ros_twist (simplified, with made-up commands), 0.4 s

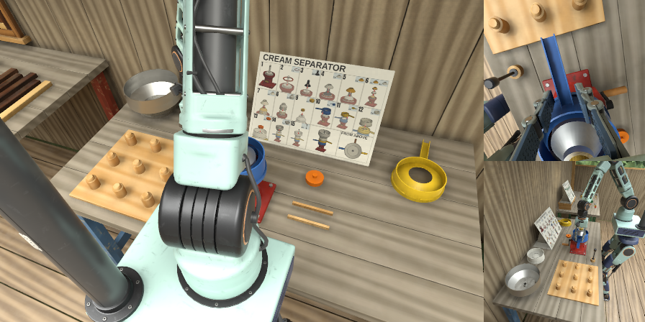R 374 212 171, -1 0 -100, 100 0 -1, 40. Base. Camera -175 -155 815, 61 30 -73, 37 -92 -7

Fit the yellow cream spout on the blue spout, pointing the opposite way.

twist: {linear: {x: 0.000, y: -0.002, z: 0.058}, angular: {x: 0.01, y: 0.00, z: -0.02}}
gripper: {position: 0.040}
cmd_vel: {linear: {x: 0.000, y: 0.000}, angular: {z: 0.000}}
